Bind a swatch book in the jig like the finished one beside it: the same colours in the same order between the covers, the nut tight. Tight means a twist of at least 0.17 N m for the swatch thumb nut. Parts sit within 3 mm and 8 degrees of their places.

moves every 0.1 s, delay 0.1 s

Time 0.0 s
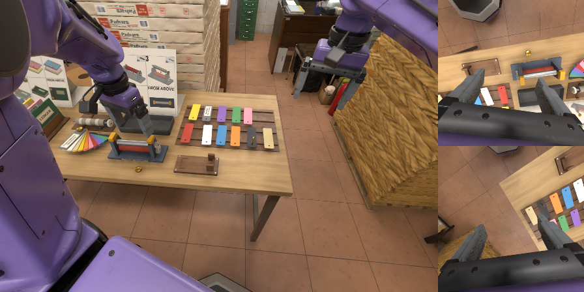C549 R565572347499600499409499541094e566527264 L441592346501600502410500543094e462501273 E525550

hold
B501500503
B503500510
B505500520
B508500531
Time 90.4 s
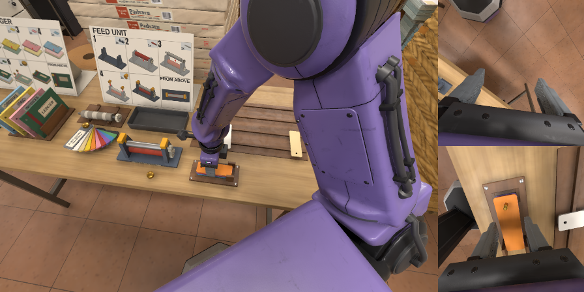C556 R495641322498600501513499599049e520511290 L371590256499600502411500455094e442499228 E473556

R499487535500483500500
R499495540499479499500
R499500541500477499500
R499501541500476500500e512513531
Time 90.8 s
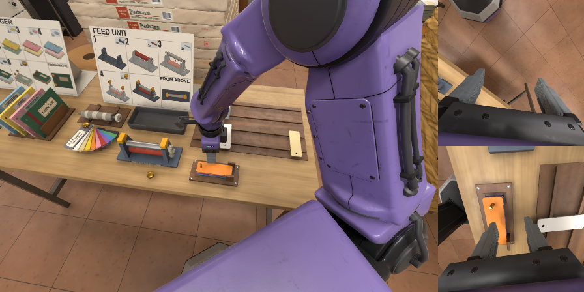C556 R495635332498600501497499600049e524510294 L371590256499600502411500455094e442499228 E473556

R499501540500476500500e513514531
R499501541500476500500
R500501541501476500500
R499502540501476500500
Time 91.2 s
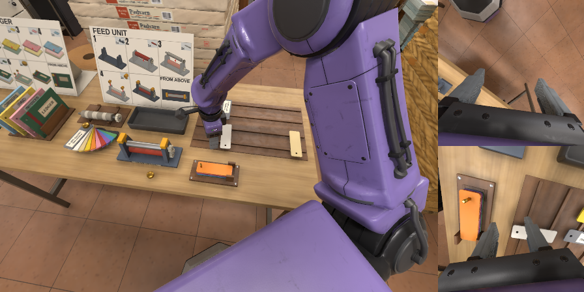C556 R495636346498600500469500595049e527515304 L371590256499600502411500455094e442499228 E473556

R499501539501476500500
R499501539500476500500
R499500540500476500500
R499501540500476500500
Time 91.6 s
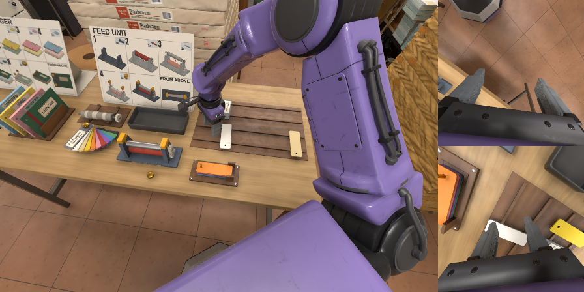C556 R495636361498600499441500581049e532523315 L371590256499600502411500455094e442499228 E473556

R499501540501476500500
R499501541501476500500
R500501541501477500500
R499501541500476500500
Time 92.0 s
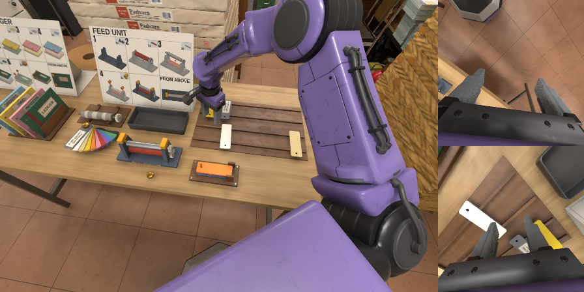C556 R495636374499600499423500563049e534529321 L371590256499600502411500455094e442499228 E473556

R499502541500476500500
R498503541500476501500
R499505540501477501500
R499510537501479500500
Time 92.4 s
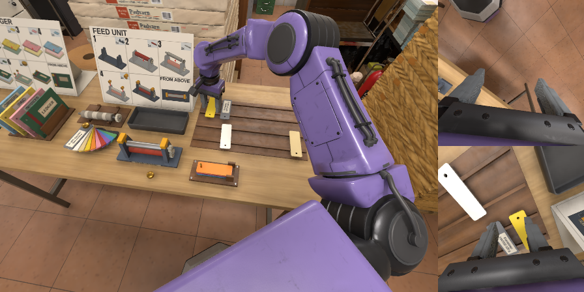C556 R495637388499600498408500539049e534541327 L371590256499600502411500455094e442499228 E473556

R500517532501481500500
R500524522501487500500
R499527512
R499526505
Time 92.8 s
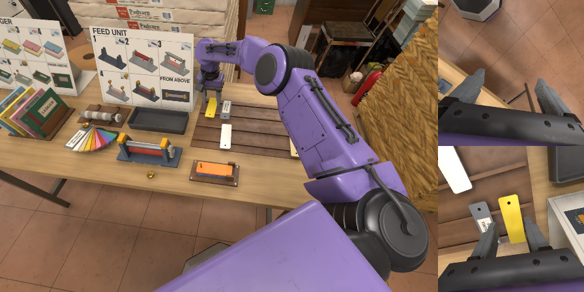C556 R495642399499600498402500517049e532556331 L371590256499600502411500455094e442499228 E473556

R498522501
R499516500
R499511500
R500506500500500500500
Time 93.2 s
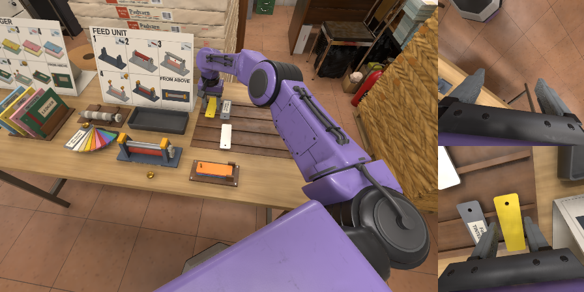C556 R495650401499600499401499516049e530564332 L371590256499600502411500455094e442499228 E473556

hold
hold
hold
R500500500500500500495
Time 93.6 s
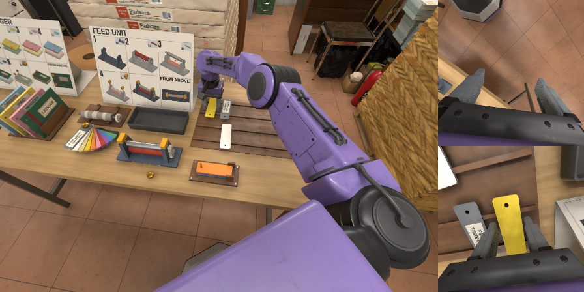C556 R495651401499600499401499516049e530565332 L371590256499600502411500455094e442499228 E473556

hold
R500500500500500500495
hold
R500500500500500500495
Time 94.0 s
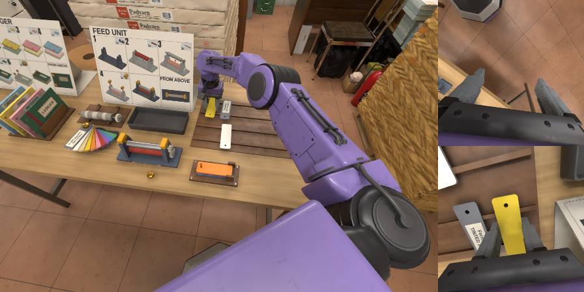C556 R495651401499600499401499516039e530565332 L371590256499600502411500455094e442499228 E473556

hold
hold
hold
R500494499
R500487499
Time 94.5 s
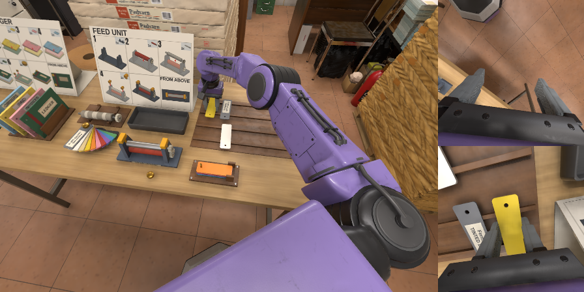C556 R495651401499600499401499516039e530565332 L371590256499600502411500455094e442499228 E473556

R500476499500501500505
R501469497500503500500
R501466490500509500500e511464497
R501468481500516500500
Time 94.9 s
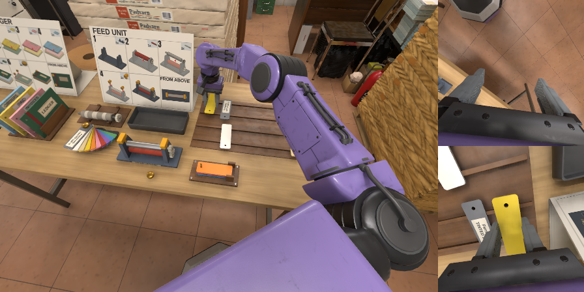C556 R495643400499600499402499518039e531559331 L371590256499600502411500455094e442499228 E473556

R501474472499521500500
R501482465499523500500
R502490461499524500500
R502495460499525500500
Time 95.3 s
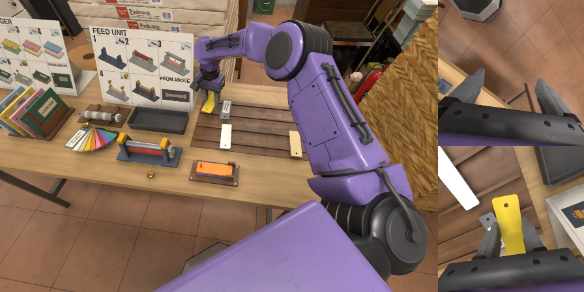C556 R495635391498600499408499540039e535544329 L371590256499600502411500455094e442499228 E473556

R502497460499525500500
R502498459499524500500
R502498459500524500500
R502498459500524500500
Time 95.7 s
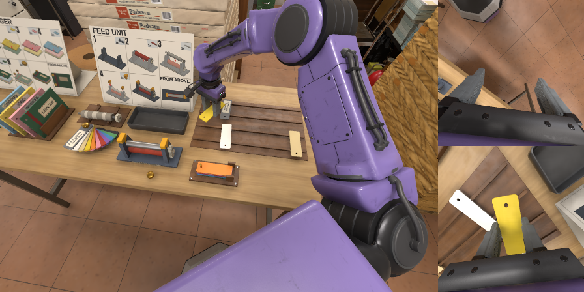C556 R495634377498600499423499564039e535531322 L371590256499600502411500455094e442499228 E473556

R503498460500524499500
R503498460499524500500e494477479
R503499460499524500500e494479478
R502499460499524500500e494480477
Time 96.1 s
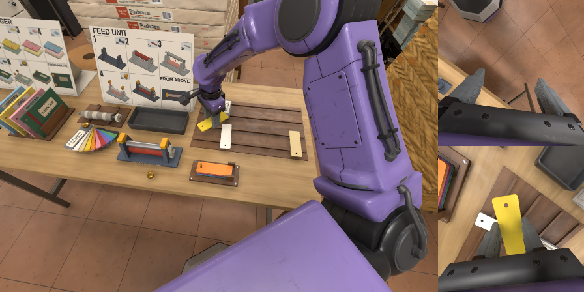C556 R495634361498600500448499585039e532520313 L371590256499600502411500455094e442499228 E473556

R502499460499524500500e491481475
R502498460500524500500e491482474
R502498459500524500500
R502498459500524500500
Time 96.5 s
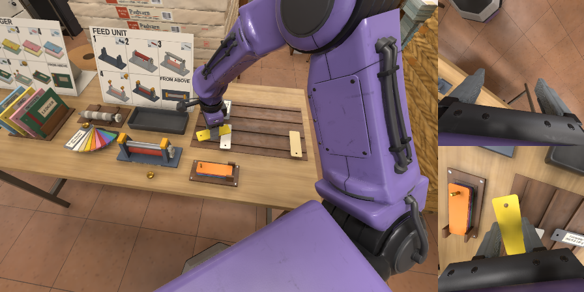C556 R495633349498600501470499595039e530515306 L371590256499600502411500455094e442499228 E473556

R502498460499524500500
R501498460499524500500
R501499461499522500500
R501500462499520500500
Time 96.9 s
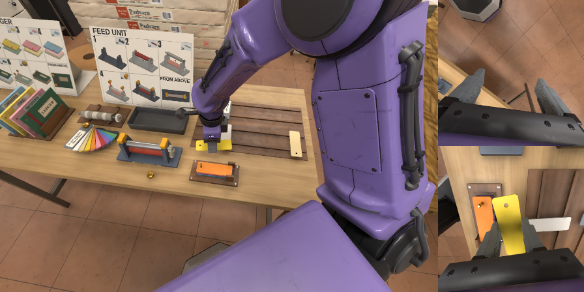C556 R495633335498600501498499600039e526510296 L371590256499600502411500455094e442499228 E473556

R502501466500513500500
R502504471500507500500
R501508479
R501511486499501500500
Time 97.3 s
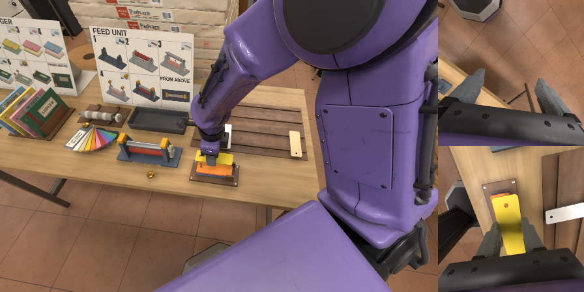C556 R496633324498600502513499599039e524507288 L371590256499600502411500455094e442499228 E473556

R500511493
R500509497
R500505499
hold
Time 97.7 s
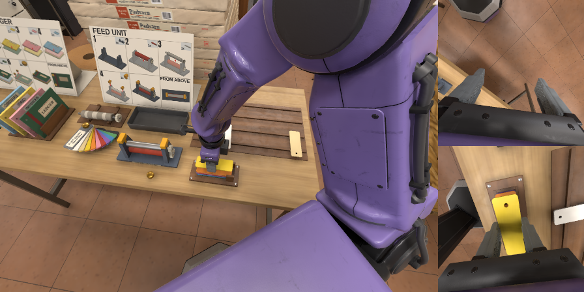C556 R496637322498600501514500599039e523508288 L371590256499600502411500455094e442499228 E473556

hold
hold
R500501500
R499502500
R499503500
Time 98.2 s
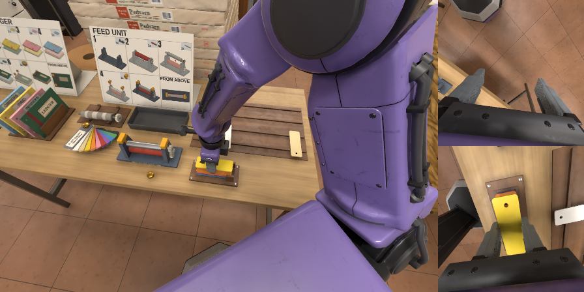C556 R496637322498600501514499599039e522509289 L371590256499600502411500455094e442499228 E473556

R500504499
R500504499
R501505500
R500505500
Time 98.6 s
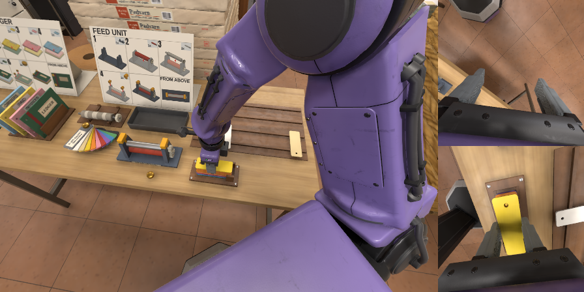C556 R496639321498600501514499599039e522509289 L371590256499600502411500455094e442499228 E473556

R500505500
R500506500
R500507500
R500509500
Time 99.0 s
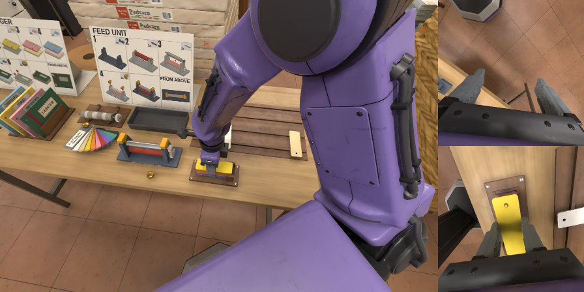C556 R496641321498600501514500599039e520510291 L371590256499600502411500455094e442499228 E473556

R500510500
R500509500
R500506500
hold
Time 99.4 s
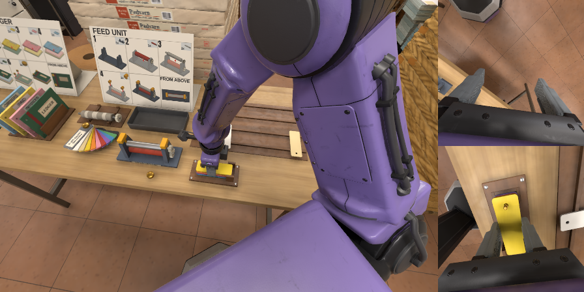C556 R496644321498600501514500599039e519512292 L371590256499600502411500455094e442499228 E473556

R500501500
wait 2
R500500500500500500514
R500500500500500500510
hold
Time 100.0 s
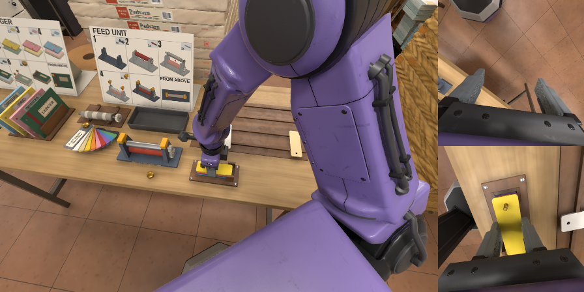C556 R496644321498600501514499599048e519512293 L371590256499600502411500455094e442499228 E473556

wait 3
R500493500
R501486500
R508478503500498500500
R517475506500495500500
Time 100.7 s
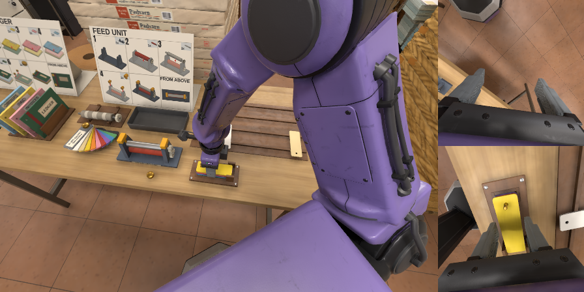C556 R496641321498600501514499599049e521510290 L372590256499600502411500455094e442499228 E473556

R528481510500488500500e530486501
R536489513500482500500e533490510
R540497514500478499500e533494516
R541500515500476499500e532497516
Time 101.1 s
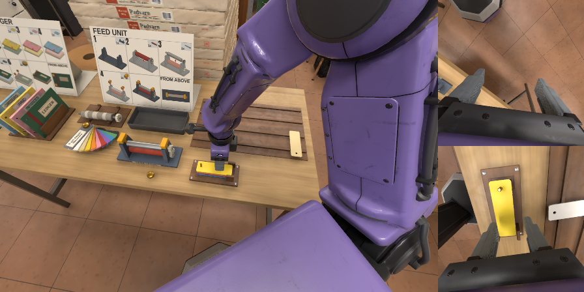C556 R505635325498600501499499600049e531506293 L371590256499600502411500455094e442499228 E473556

R540501514500476499500
R541501514500476500500
R541501514500476500500
R541501514500476500500
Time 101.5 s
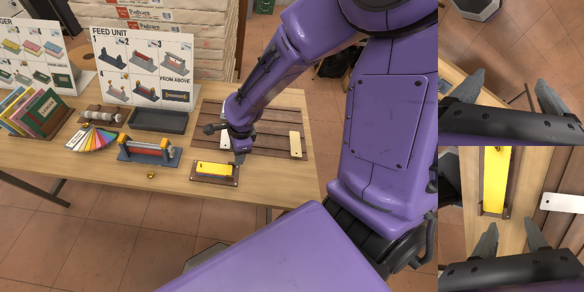C556 R517636329498600500475499597049e540506296 L372590256499600502411500455094e442499228 E473556

R541501515500476499500
R541501515500476499500
R541501515501476499500
R541501515501476499500e539505505
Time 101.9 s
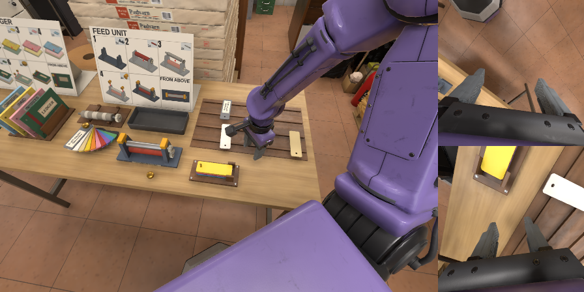C556 R533636335498600499445499584049e555507300 L371590256499600502411500455094e442499228 E473556

R541501515500476499500e541507504
R542501515500476499500e541508502
R541501515500476500500
R541501515500476500500
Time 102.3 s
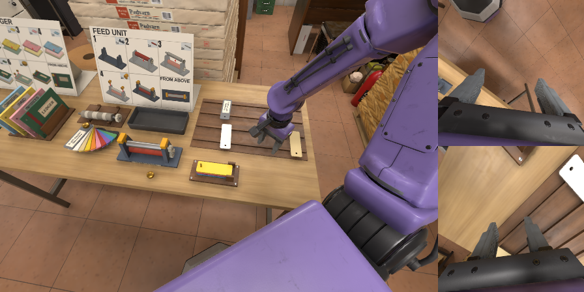C556 R546636340498600499426499568049e566509301 L371590256499600502411500455094e442499228 E473556

R541501515500476499500
R541501515500476499500
R540502514500476499500e523509498
R539504514501476500500e516508500
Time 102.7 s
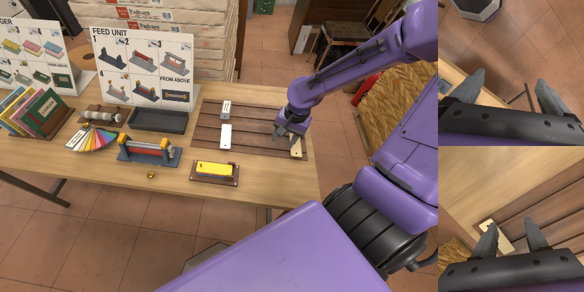C556 R560637345498600498410499544049e579512300 L371590256499600502411500455094e442499228 E473556

R537510513501478500500e507508506
R533517511500481500500e503510512
R523523508500487499500e497512518
R514527505
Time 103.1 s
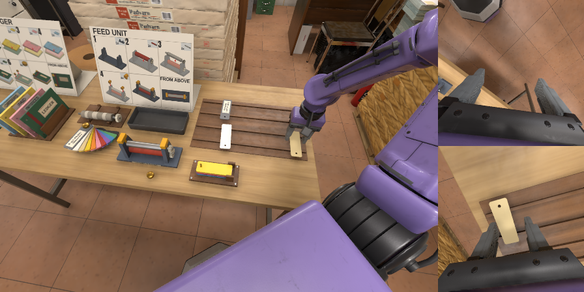C556 R573640350498600498402498519049e584516302 L371590256499600502411500455094e442499228 E473556

R506525502
R502521500
R500515500
R500510500
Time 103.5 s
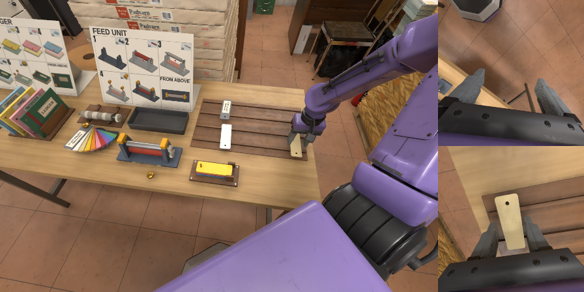C556 R576648351499600498401499513049e583520308 L371590256499600502411500455094e442499227 E473556

R500506500
hold
hold
hold
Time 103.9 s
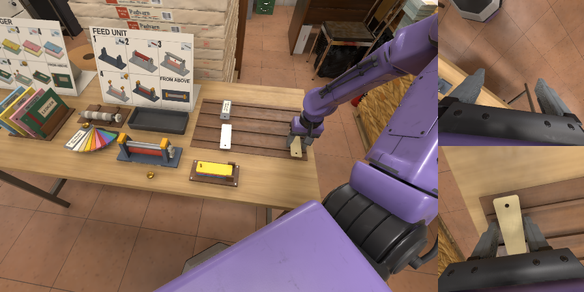C556 R576651351499600498401499514049e582522310 L371590256499600502411500455094e442499228 E473556

R500500499500500500495
hold
R500500500500500500495
hold
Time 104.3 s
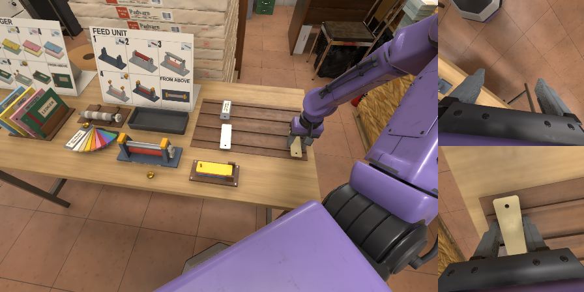C556 R576651351499600498401499514039e582522310 L371590256499600502411500455094e442499228 E473556

R500499500500500500495
hold
hold
R500500500500500500505
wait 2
R500494500
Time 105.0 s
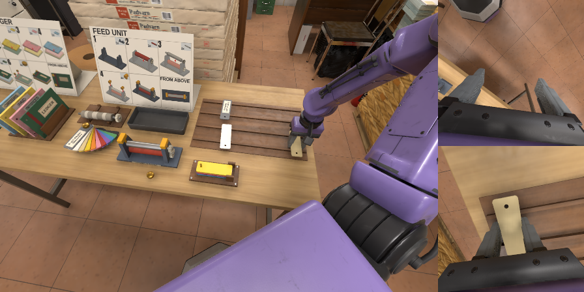C556 R576651351499600498401499514039e582522310 L371590256499600502411500455094e442499228 E473556

R500488500
R499478500
R498472499500501500500
R491467497500507500500
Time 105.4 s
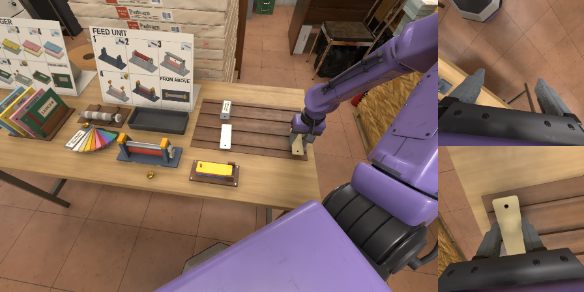C556 R576646351499600499401499514039e583520307 L371590256499600502411500455094e442499228 E473556

R484467494500514500500
R474474490500519500500
R468482488499522500500
R464490487499523500500
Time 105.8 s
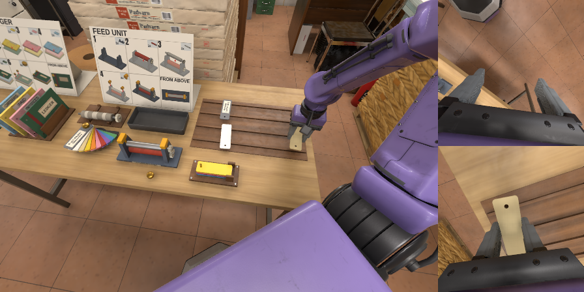C556 R570636349499600499404499529039e578512301 L371590256499600502411500455094e442499228 E473556

R463495487499523501500e470490497
R463498486500523501500e470491497
R462498486500523501500e470492497
R462499485500523500500e467493496
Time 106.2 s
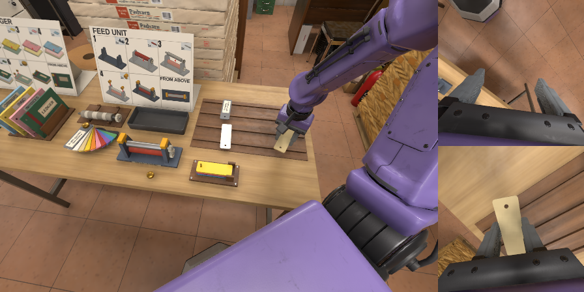C556 R558634344499600499416499554039e567508300 L371590256499600502411500455094e442499228 E473556

R461499486500523500500e467494495
R461499486500523500500e467495494
R462499486500523501500
R462499486500523501500
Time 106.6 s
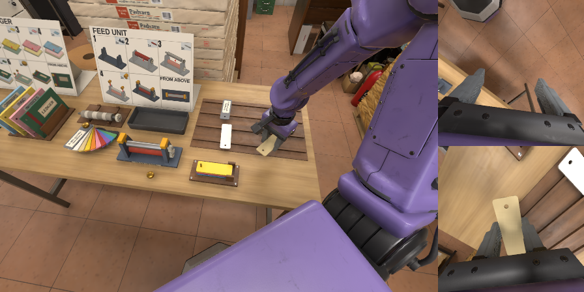C556 R543634338499600500436500577039e552505298 L372590256499600502411500455094e442499228 E473556

R462498486500523501500
R461498486500523500500
R461498486500523500500
R461499486500523501500
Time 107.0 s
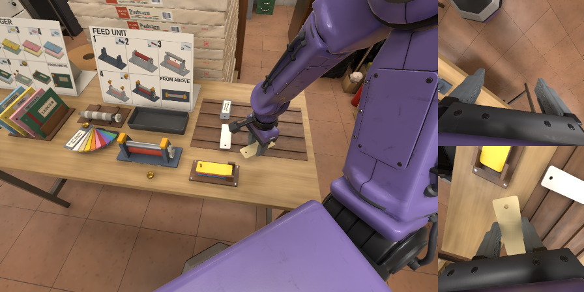C556 R531633334499600500456499590039e543504295 L371590256499600502411500455094e442499228 E473556

R462499486500523501500
R462499486500523501500
R462498486500523501500
R461498486500523501500
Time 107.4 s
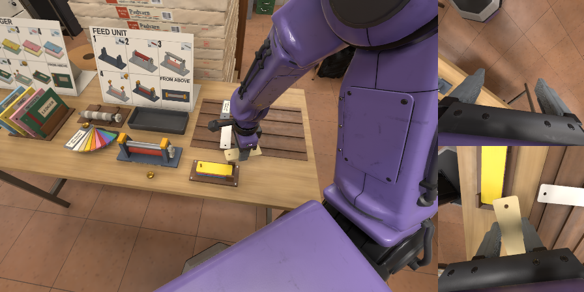C556 R516633329499600501485499599039e530505288 L371590256499600502411500455094e442499228 E473556

R462498486500523501500e478503485
R464499487499520500500e484503490
R467500488499516500500e490503494
R471502490e493503499
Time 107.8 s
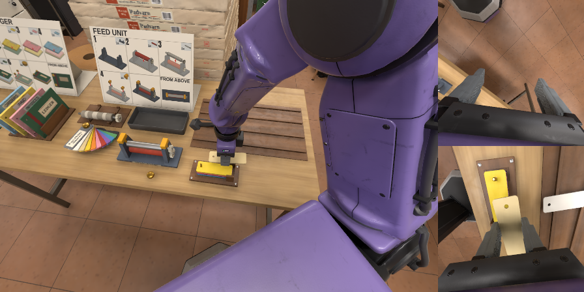C556 R503633324499600501510499600039e523506284 L372590256499600502411500455094e442499228 E473556

R475504491500505501500e495503503
R481507493e497504507
R488510495e497505510
R494510498
